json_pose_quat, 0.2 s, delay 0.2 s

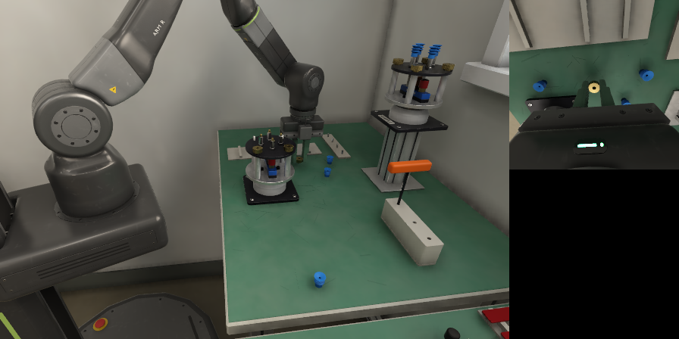R 584 -3 853, 0 0 -100, 94 -35 0, 19. Base. Camera 119 -612 1259, 40 76 -51, 88 -47 -1
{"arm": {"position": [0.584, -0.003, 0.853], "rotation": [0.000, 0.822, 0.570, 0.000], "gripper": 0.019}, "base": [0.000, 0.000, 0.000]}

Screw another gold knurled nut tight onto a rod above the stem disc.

{"arm": {"position": [0.569, -0.011, 0.938], "rotation": [0.000, 0.713, 0.701, 0.001], "gripper": 0.000}}
